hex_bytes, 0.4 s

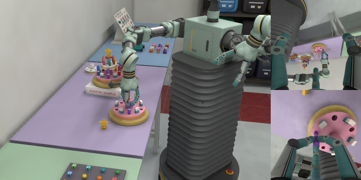R -28 721 1364, 0 100 0, 28 0 96, 11, tips 0 -12 146, 12 7 146, -12 7 146. L 415 489 1222, -37 91 22, -4 22 -98, 142, tips 0 82 147, 71 -41 147, -71 -41 147. Base. Camera 831, 0 43 90, 100 -1 0

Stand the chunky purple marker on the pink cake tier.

800800800800800800FFF8007AC82C86784185079D834841800800800800800800000800800800800800800800800800800800800
